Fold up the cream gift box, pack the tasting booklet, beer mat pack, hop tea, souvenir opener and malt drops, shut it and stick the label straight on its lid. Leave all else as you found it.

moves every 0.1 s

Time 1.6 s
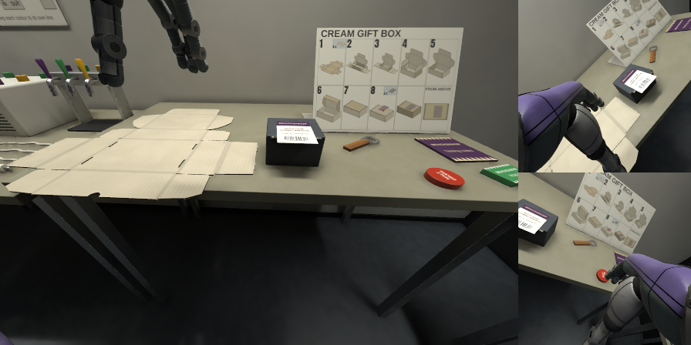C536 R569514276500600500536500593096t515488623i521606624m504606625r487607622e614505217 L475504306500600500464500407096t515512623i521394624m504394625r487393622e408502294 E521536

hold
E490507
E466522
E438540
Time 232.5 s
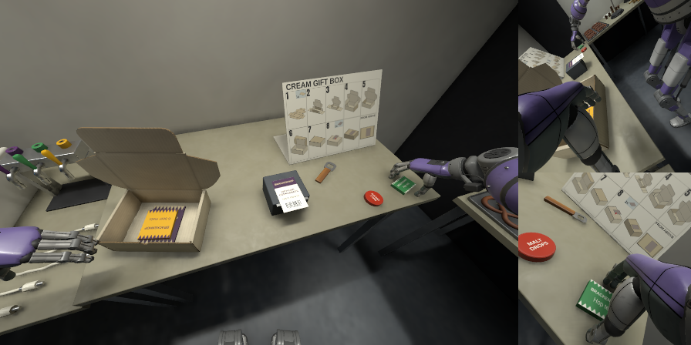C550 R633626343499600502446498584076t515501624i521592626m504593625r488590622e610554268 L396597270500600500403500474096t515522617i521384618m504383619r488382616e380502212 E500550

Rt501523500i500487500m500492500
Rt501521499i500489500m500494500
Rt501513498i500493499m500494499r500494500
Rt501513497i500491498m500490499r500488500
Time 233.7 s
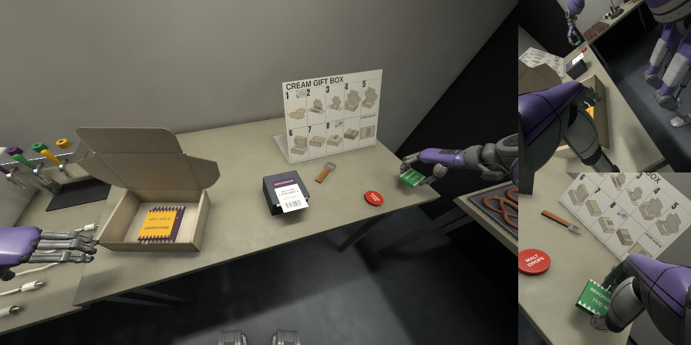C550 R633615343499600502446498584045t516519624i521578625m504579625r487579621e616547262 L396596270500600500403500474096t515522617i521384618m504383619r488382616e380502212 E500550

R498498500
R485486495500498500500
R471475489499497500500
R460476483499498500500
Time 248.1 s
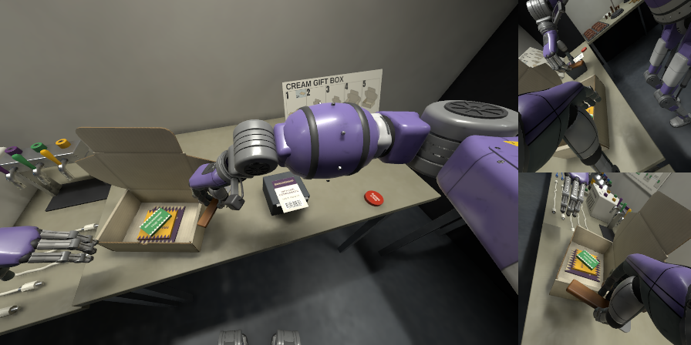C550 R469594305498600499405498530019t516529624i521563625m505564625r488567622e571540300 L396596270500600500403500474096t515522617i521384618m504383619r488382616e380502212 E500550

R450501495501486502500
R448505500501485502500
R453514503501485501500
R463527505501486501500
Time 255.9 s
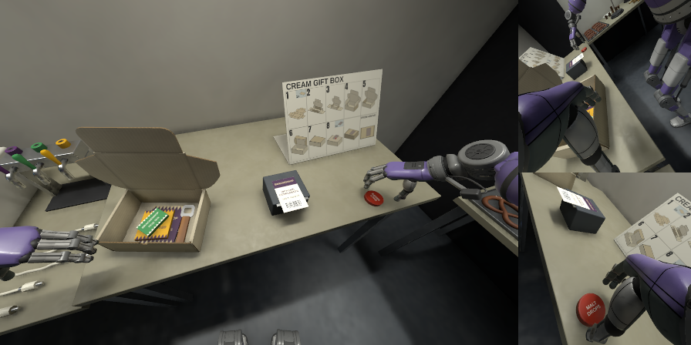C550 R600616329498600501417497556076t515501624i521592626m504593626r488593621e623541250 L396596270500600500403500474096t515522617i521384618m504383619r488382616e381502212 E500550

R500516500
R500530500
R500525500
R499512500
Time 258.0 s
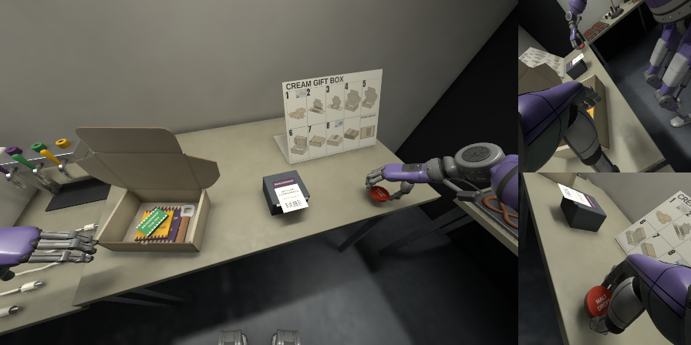C550 R600617329498600502417497556050t515515624i521580625m504579625r488574622e622542250 L396596270500600500403500474096t515522617i521384618m504383619r488382616e380502212 E500550

R500487500
Rt501520497i500488499m500494499
R500500500t501519497
Rt501518497i499489499
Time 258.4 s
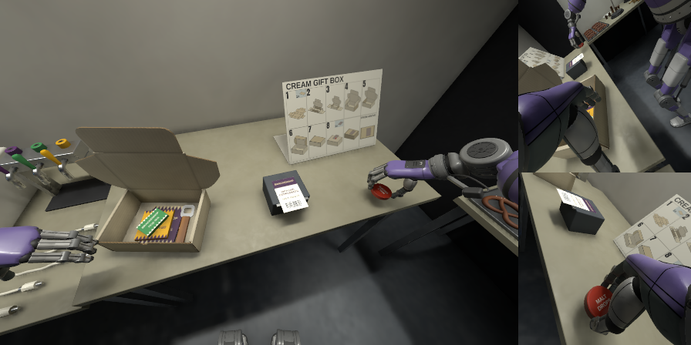C550 R600615329498600501417497556050t515515624i522580626m504579625r488574622e623541249 L396596270500600500403500474096t515522617i521384618m504383619r488382616e380502212 E500550

R492492500500499500500t501517498m500494499
R479479502500498500500t501516498i499490499
R466475504500497500500
R457483504500497501500e498495508
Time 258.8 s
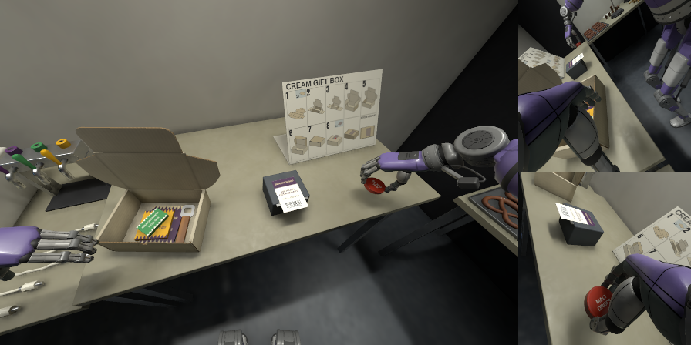C550 R589607330498600501415497553050t515514625i521580626m504579625r488574622e623539249 L396596270500600500403500474096t515522617i521384618m504383619r488382616e380502212 E500550

R452490505500497501500
R450493505500496501500
R462496503500496501500
R482498502
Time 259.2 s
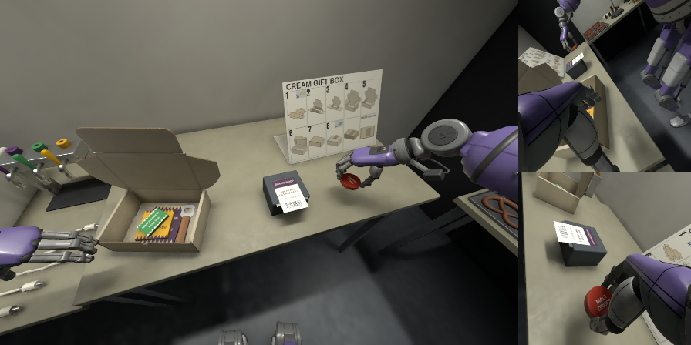C550 R571605332497600501413497549050t515514625i521580626m504579625r488574622e621540255 L396597270500600500403500474096t515522617i521384618m504383619r488382616e381502212 E500550

hold
hold
hold
B500501500
B498504500
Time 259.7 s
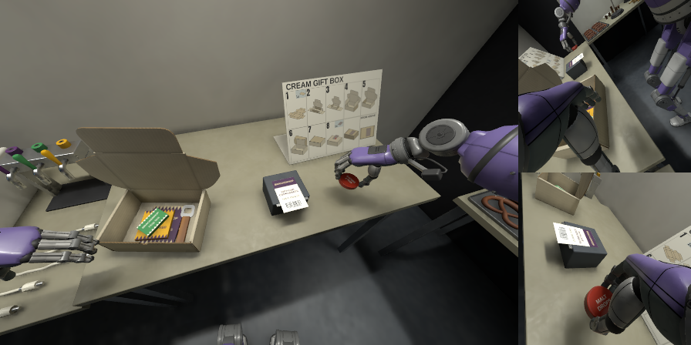C550 R571605332496600501413496549050t515514625i521580626m504579625r488574622e621540256 L396597270500600500403500474096t515522617i521384618m504383619r488382616e380502212 E500550

B496508500
B494512500
B492516501
B491519501
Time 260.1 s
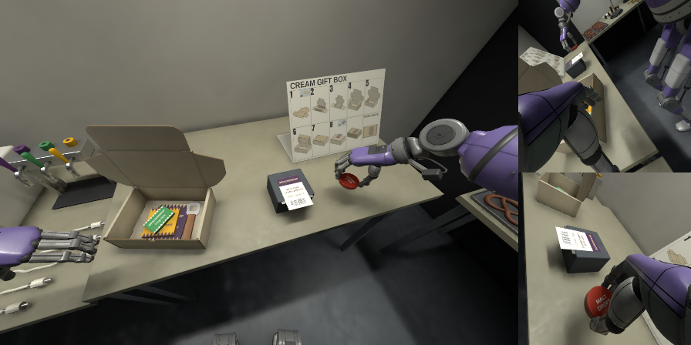C550 R571605332496600501413496549050t515514625i521580626m504579625r488574622e621540256 L396596270500600500403500474096t515522617i521384618m504383619r488382616e380502212 E500550

B489523501
B487526501
R499499499 B486529501
B485532501
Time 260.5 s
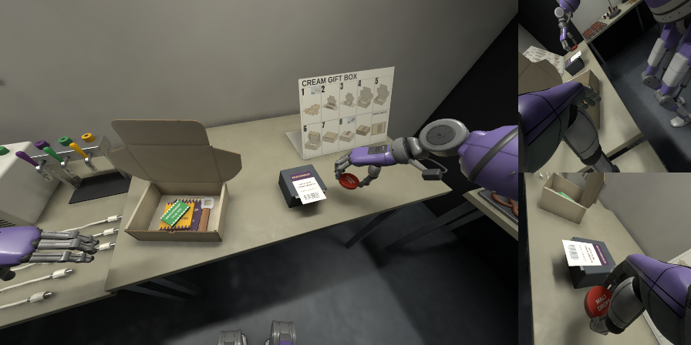C550 R571605332496600501413496548050t515514625i521580626m504579625r488574622e621540256 L396596270500600500403500474096t515522617i521384618m504383619r488382616e380502212 E500550

B484534501
B483536501
B482536501
B481537501
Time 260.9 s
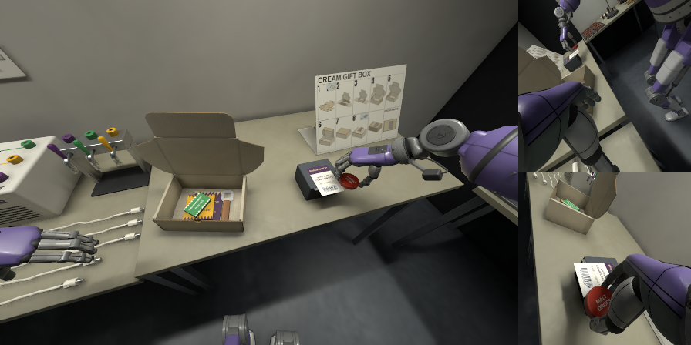C550 R571605332496600501413496549050t515514625i521580626m504579625r488574622e621540255 L396597270500600500403500474096t515522617i521384618m504383619r488382616e380502212 E500550

B481538501
B482537501
B482538501
B483537502
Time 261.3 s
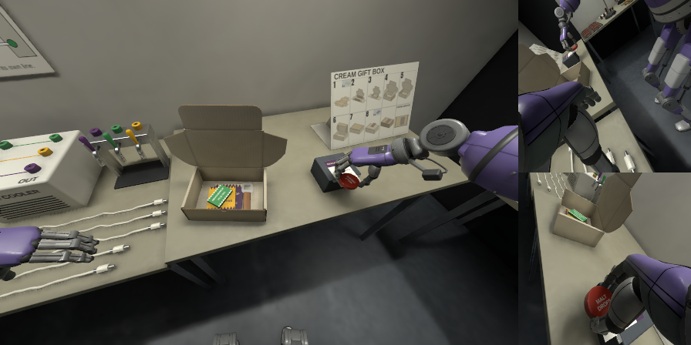C550 R571605332496600501413496549050t515514625i521580626m504579625r488574622e621540255 L396596270500600500403500474096t515522617i521384618m504383619r488382616e380502212 E500550

B483535502
B484532501
B486530500
B486528501
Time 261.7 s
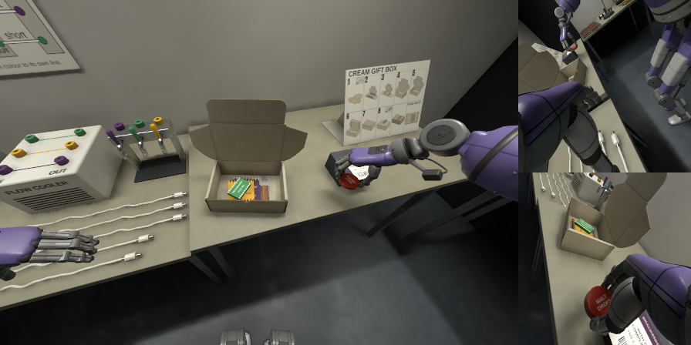C550 R571605332496600501413496549050t515514625i521580626m504579625r488574622e621540256 L396596270500600500403500474096t515522617i521384618m504383619r488382616e380502212 E500550

B488525501
B489522501
B491518500
Rt500516498m501494499 B493515500
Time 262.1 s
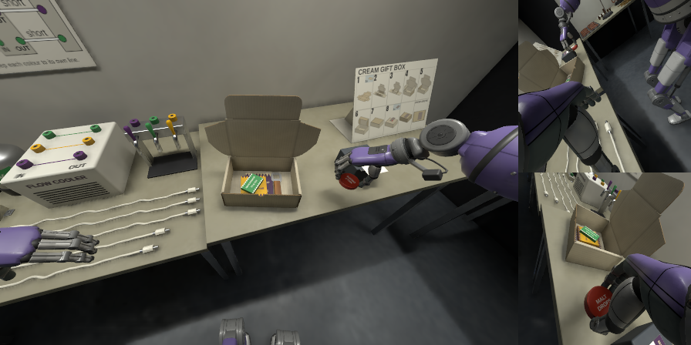C550 R571605332496600501413496549050t515514625i521580626m504579625r488574622e621540255 L396597270500600500403500474096t515522617i521384618m504383619r488382616e381502212 E500550

B495510501
B497506501
hold
hold
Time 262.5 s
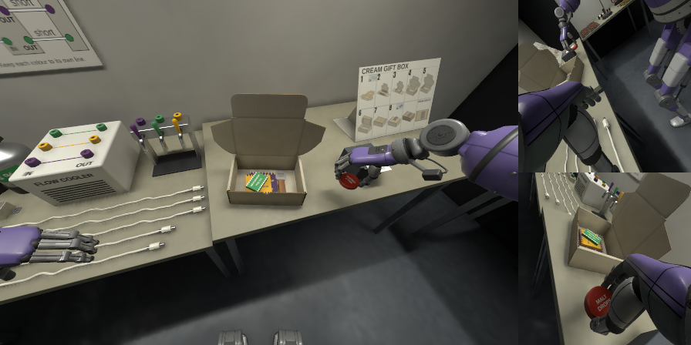C550 R571605332496600501413496549050t514514625i521580626m504579625r488574622e621540256 L396597270500600500403500474096t515522617i521384618m504383619r488382616e381502212 E500550

hold
hold
hold
R492481501
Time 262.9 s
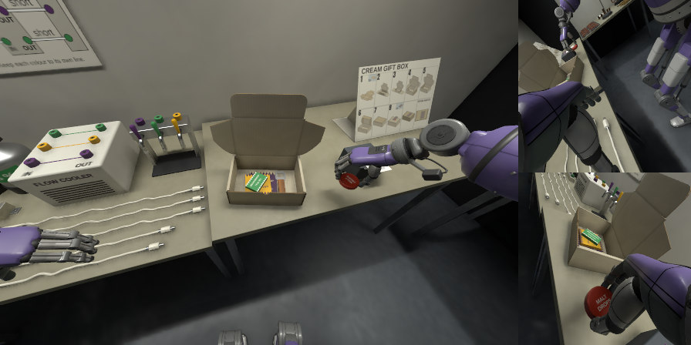C550 R571605332496600501413496549050t514514625i521580626m504579625r488574622e621540255 L396597270500600500403500474096t515522617i521384618m504383619r488382616e380502212 E500550

R482464503
R470465505500501500500
R460476506
R453483507
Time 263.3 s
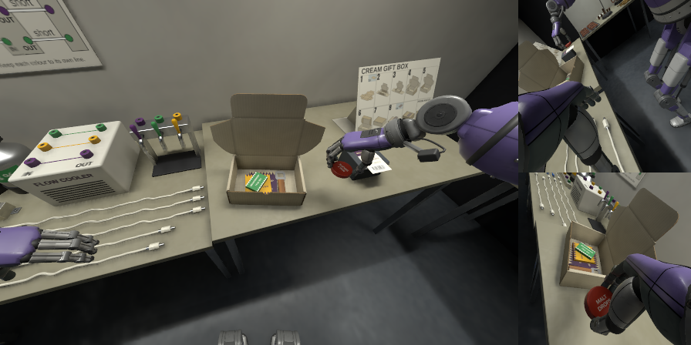C550 R559591334496600501413496549050t514514625i521580626m504579625r488574622e619538260 L396597270500600500403500474096t515522617i521384618m504383619r488382616e380502212 E500550

R452490507500501499500e485497528
R451494508
R452497507
R452500507
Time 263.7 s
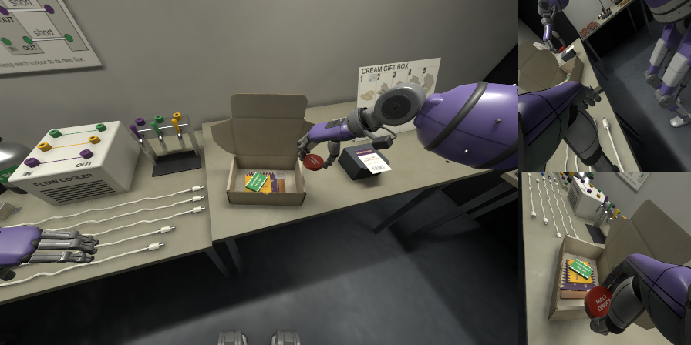C550 R537588337498600501413497550050t514514625i521580626m504579625r488574622e611537273 L396597270500600500403500474096t515522617i521384618m504383619r488382616e380502212 E500550

R451502507t502516498
R450505507500501500500
R452509507e469504528
R454514507501501500500e469505525
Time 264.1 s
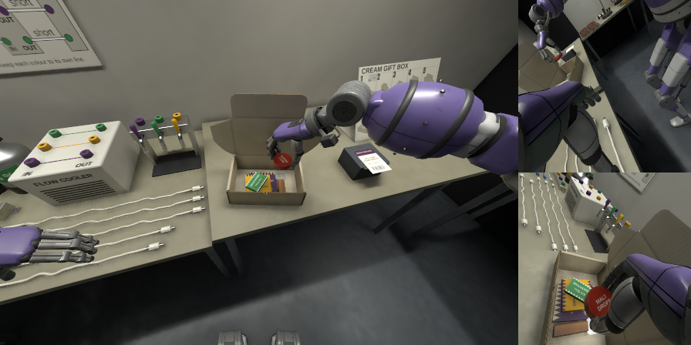C550 R516591340498600500414498551050t515514625i521580626m504579625r488574622e599540286 L396597270500600500403500474096t515522617i521384618m504383619r488382616e380502212 E500550

R459520507e469510521
R467531505e472517515
R478540503e479521507
R490546501e487523501
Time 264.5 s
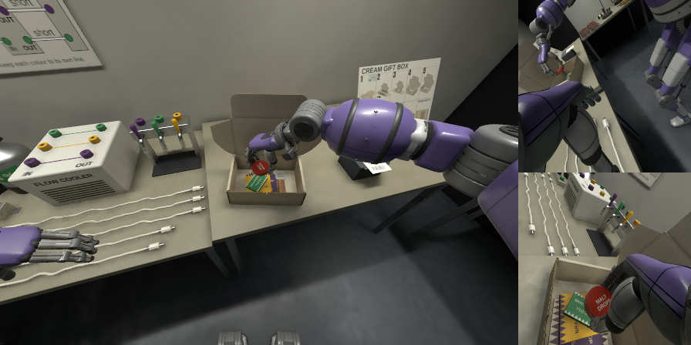C550 R501604342498600501414498551050t515514625i521580626m504579625r488574622e587546292 L396597270500600500403500474096t515522617i521384618m504383619r488382616e380502212 E500550

R498546500e492522498
R501532500
R501516500
R501506500
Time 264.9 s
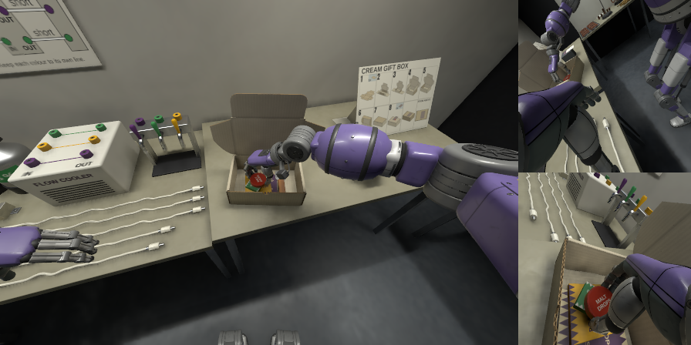C550 R500617342498600501414497551050t515514625i521580626m504579625r488574622e584553292 L396596270500600500403500474096t515522617i521384618m504383619r488382616e380502212 E500550

R501502500500501500500
hold
hold
Rt501512498i499492499m500495499 L505480507506502498500t500499501i500502502m500502502r500504502e503501486
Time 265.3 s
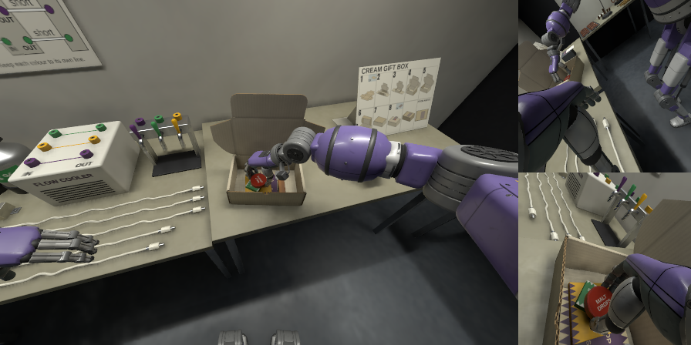C550 R500618342498600501415497552050t515514625i521580626m504579625r488574622e584553292 L396597270500600500403500474096t515522617i521384618m504383619r488382616e380502212 E500550

Rt500504500i500497500m500498500 L511461515511505496500t500493504i500508505m500508505r500510505e505501477
Rt500499500i500501500m500501500r500501500 L519461524514507495500t500489506i500512507m500512506r500513505e500511483
R500497500t500499500i500502500m500502500r500502500 L525471533515508494500i500513505m500513504r500512504e494519496
R499488501t500499500i500502500m500502500r500503500 L527481539514508494500t500492503i500511503m500511502r500509502
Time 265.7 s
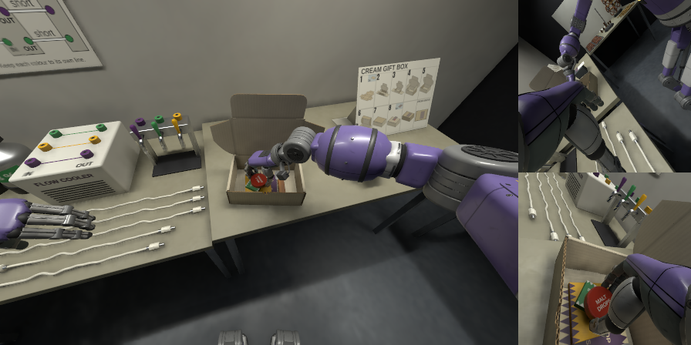C550 R500618342498600501415497552054t515512625i521582626m504580626r488575622e584553292 L404582281508598519402511485096t515513623i521395624m504395625r488396621e380506206 E500550

R499477501t500498500i500502500m500503500r500503500 L528487540513507494500i500502501m500504501
R500472500t500494500i500505500m500505500r500508500 L530490542514507494500t500497501i500502500m500503500r500503500
R501471499501499500500t500490500i500510500m500510500r500515500 L530493542514508494500t500497501
R506465500506495500500t500486500i500514500m500514500r500518500 L530495543513509494500t500495502i500502501m500501500
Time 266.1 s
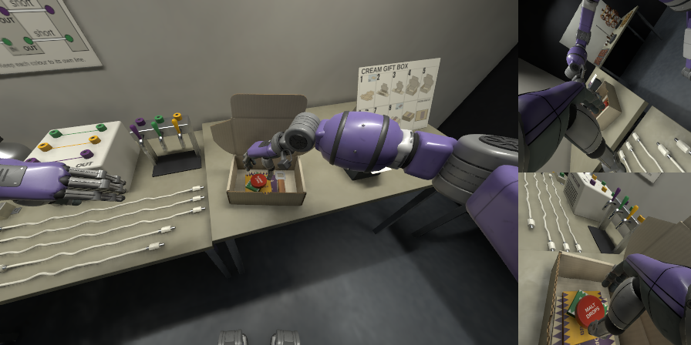C550 R500606342498600502414497552066t515507625i521588626m504587626r488585622e586548292 L418577300520591537402521500092t515508624i520401625m504401625r488401622e376517216 E500550

R512463501511491501500t500489500m500512500r500514500 L529497542512508494500t500481503i500508502m500504500
R518468502513490502500 L530498542512508494500t500498500i501500500m499500500
R524473502514489503500e528487483 L531499543512508494500t500490501i500507500m500504500
R527480502514488504500 L530500543512509494500t500508498i500496499m500499500
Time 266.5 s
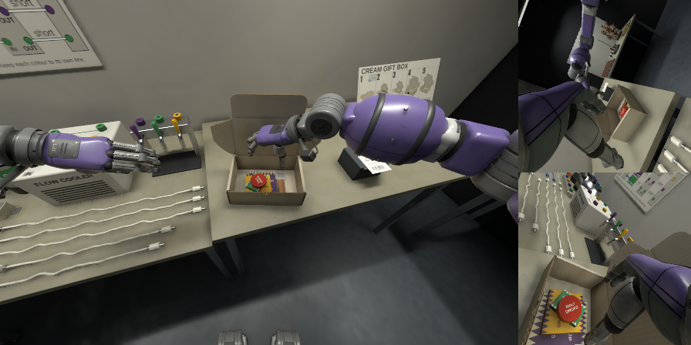C550 R508592344493598521408486537088t515496625i521598626m504598626r487599622e596542287 L431575319533581548406529516080t515498626i521405626m504403625r488401622e375530233 E500550

R530484502514488504500 L530500544512509493500i500497499
R531488502513489504500 L530501544512509493500
R531489503512489505500 L529501543512510494500m500499500
R532491503513488505500 L530502544512511494500
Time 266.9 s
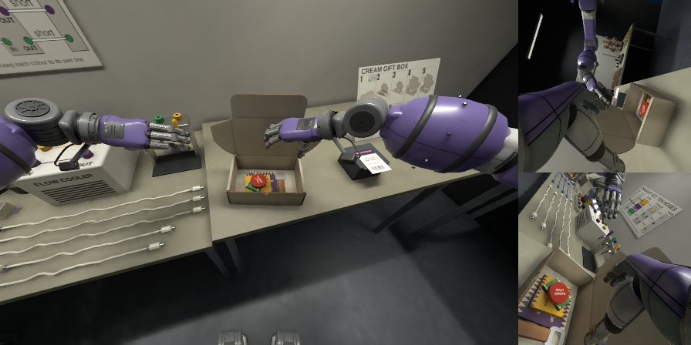C550 R521585345482591538405474516088t515495625i521598626m504598626r488599622e608542276 L445575339549567555413533536087t515504625i521402626m504402625r488401622e382545254 E500550

R531494504513488505500 L529502543512510493500
R531495505513488505500 L528502542513511493500
R530495506513488505500 L525502539513512493500e544522545
R529495507513487505500 L520502532512512493500e547519540
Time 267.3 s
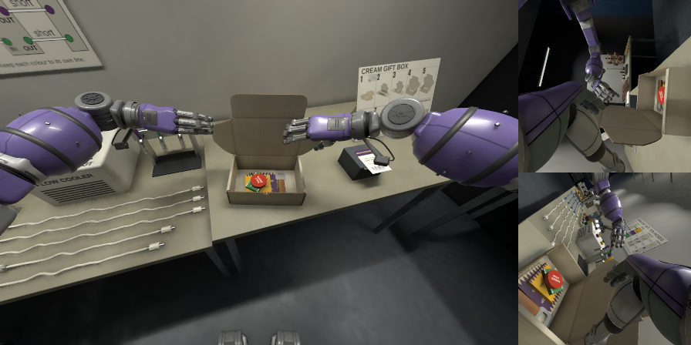C550 R534582348467580550406466493088t515495625i521598626m504598626r487599622e613548267 L458575357566550556425534558088t515504625i521402625m504402625r488401622e399556275 E500550

R527496508513488505500 L514503523511511494500e543511533
R525495509513488505500 L507502512507506497500e526503519
R523496511513488504500 L502501503
R520495513514488504500
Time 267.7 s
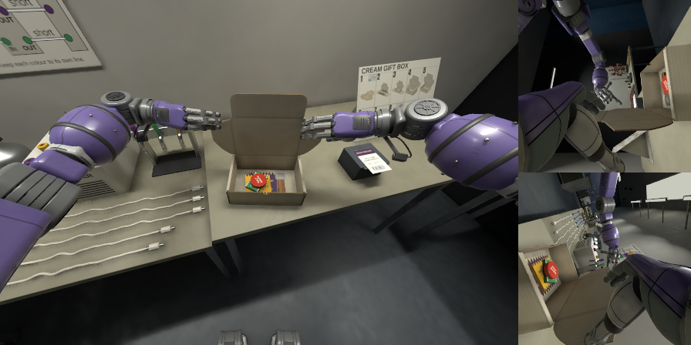C550 R545579352451566557413462469088t515495625i521598626m504598626r487599622e612553266 L462575363574540553434531569088t515504625i521402625m504402625r488401622e411558285 E500550

R517496513513489504500 L499501500
R515496515513489504500
R513495516514488504500
R510496514513488504500e474507526
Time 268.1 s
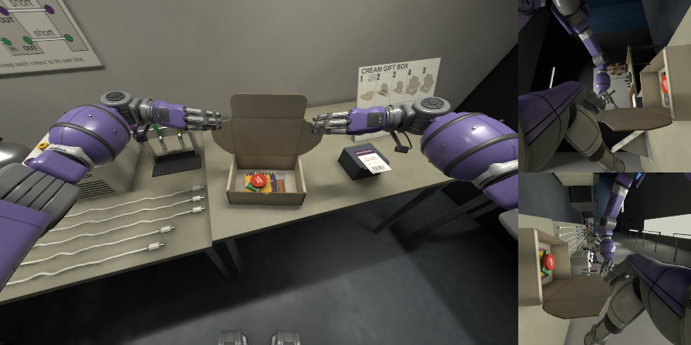C550 R551576358436550559423465446088t515495625i521598626m504598626r488599622e605556273 L462575363574541554434531568088t515504625i521402625m504402625r488401622e410558284 E500550

R506497511511489504500e473505526
R502499506507493502500e482501517
hold
hold
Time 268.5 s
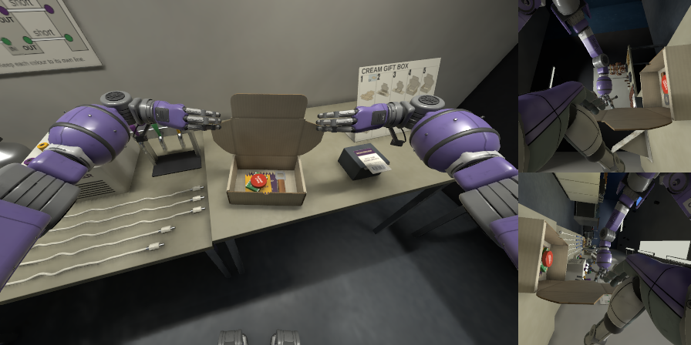C550 R553575361428540557431469434088t515495625i521598626m504598626r487599622e597558280 L462575363574541554434531568088t515504625i521402625m504402625r488401622e410558284 E500550

R499501500
R496502501 L503502500
R480510501 L519510499
R466517501499500500500 L534516499499500500500
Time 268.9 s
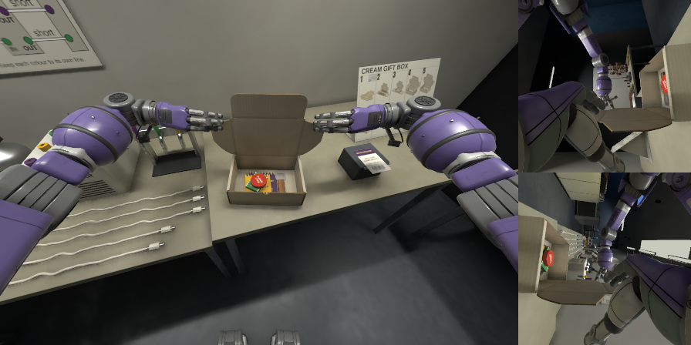C550 R549577361428541557431469435088t515495625i521598626m504598626r487599622e596559280 L465577363574541554434531568088t515504625i521402625m504402625r488401622e411560284 E500550

R472512500495503501500 L528511499495497499500
R488501498491507502500 L513501498492493498500
R494496497490509503500 L506497497490491498500
R495496497490508503500 L505497496489492498500
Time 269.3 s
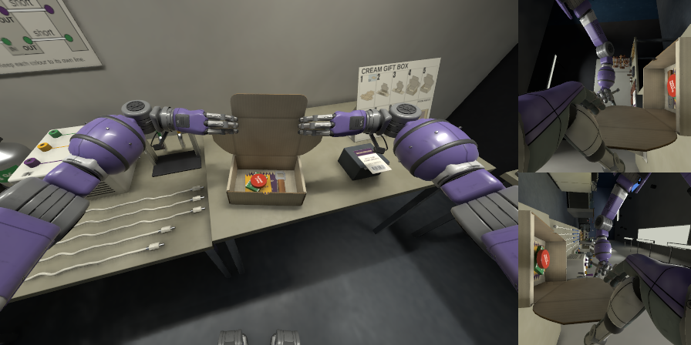C550 R541580361432545558427461445088t515495625i521598626m504598626r488599622e597563277 L474580362570545555429539559088t515504625i521402625m504402625r488401622e411564282 E500550

R495498497490507504500 L504498497490493497500
R495499497492507504500e509502489 L504499497492493496500e491503491
R495500497493507504500e509502489 L505500496493493495500e491504490
R495500496493507505500 L505500495493493495500
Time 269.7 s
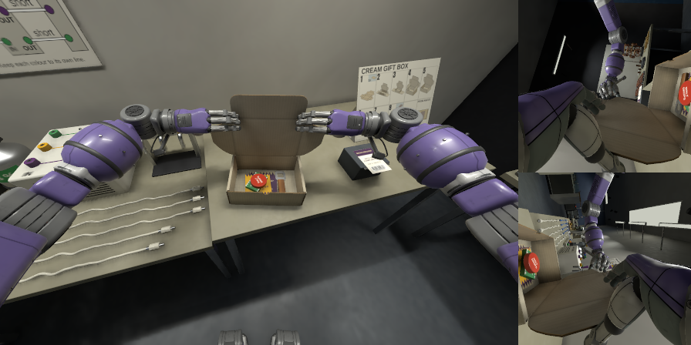C550 R539579360436550559423450459091t514492624i521598626m504598626r488599622e601564273 L475579361566549556425550544091t514508624i521402625m504402625r488401622e407566277 E500550

R494501496492507505500t501504501 L506500496492493496500t502496501
R493501496492507504500t502505501 L506501496492493497500
R492501496492507504500t503506501 L507501495491493497500t503494502
R493501496491507504500t504507501e503507490 L507502495491493496500t503493502
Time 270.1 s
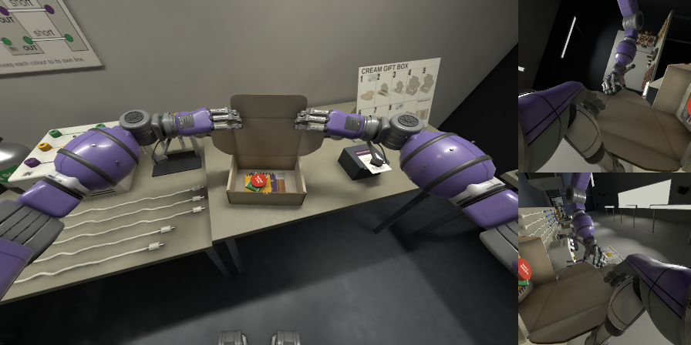C550 R538579358440553560423442475091t513493623i521598626m504598626r488599622e604565268 L476579359562554557424558528091t513508624i521402625m504402625r488401622e403567273 E500550

R493501496491507505500e502508490 L507501496492493495500t503493502
R493501496492507506500t503505501 L506501496492493495500t503494501
R494501496493507506500t503503501 L505501495492493494500
R494501495493508506500 L506501495492492494500
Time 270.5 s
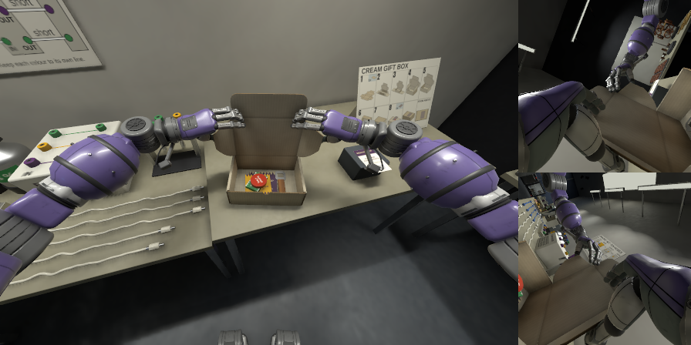C550 R536579356443557559425434491086t515497624i521598626m504598626r488599622e606567263 L479579357560557557426566512085t516502625i521402625m504402625r488401622e401568269 E500550

R494501495493508507500 L506501495492492494500
R494501496493507507500r499500500e499509490 L505500496493493493500t501500500e499508491
R495500497493507507500t502500501e499509491 L505500496493493493500t502501500r499500500e500509491
R494500496493507508500t502499501 L506500495493493493500t503502500
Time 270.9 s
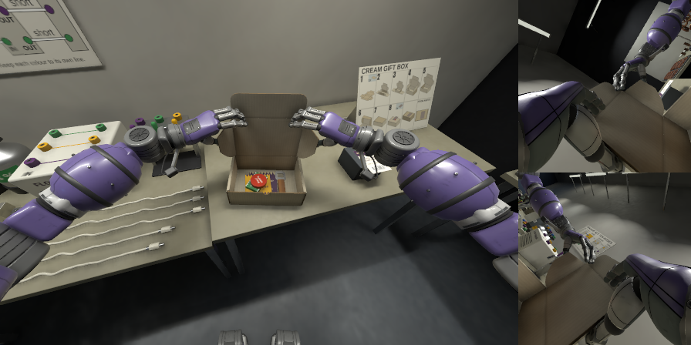C550 R533579354444557559432427506085t513498625i521598626m504598626r488599622e607570259 L481579355559557557432573497085t513502625i521402625m504402625r488402622e400570265 E500550

R491500494495507511500 L508500493495493489500t505502500
R488501493498507515500t505499500e485529483 L512500492497493485500r498499500e515530482
R485501494501506515500t504504501i500498501m500499500r499496500e475537483 L515500493500494485500t506501500
R484500496503504513500t503505501i500497501e471536486 L515500495503496487500t507500500
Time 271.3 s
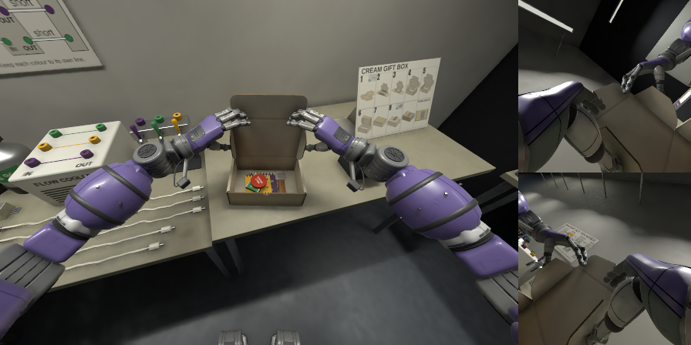C550 R529579352439548563448416515087t512496625i521598626m504598626r487597622e601580253 L485579352564548560448584487088t513505624i521402625m504402625r487402622e405580259 E500550

R490500498503502508500e480523492 L509500498503497492500
R496500499m500499500r500499500e492509497 L504500500501499496500t506498501
Rt503505501i500499500r501504500e498502499 Lr501500500
R498500500500500501500t503507501i500498500m500499500 L501500500
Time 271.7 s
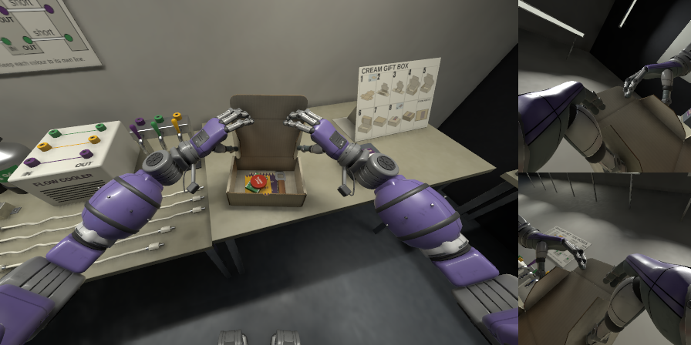C550 R526578351438543565454412514084t512497625i521595627m504597626r487595622e597586251 L488578352566542563455588488090t517507624i521402625m504402625r487401622e409586257 E500550

Rt503508501i500498500m500498500 Lt503497501
R499500500t502509501i500497500m500498500r500501500
Rt502494499i500505499m500502500 Lt502497501
hold
